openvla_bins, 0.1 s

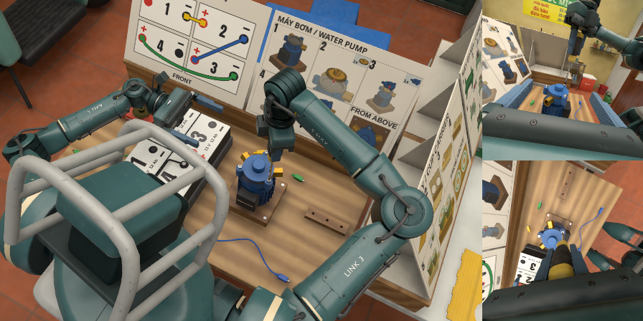R 75 -24 1016, -3 52 85, 11 85 -51, 29. L -86 -87 1130, 88 42 -22, -47 74 -48, 110. Base. Camera 1163, 3 -52 -85

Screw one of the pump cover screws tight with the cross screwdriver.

128 128 128 128 140 147 0 128 128 128 128 128 128 254 128 128 128
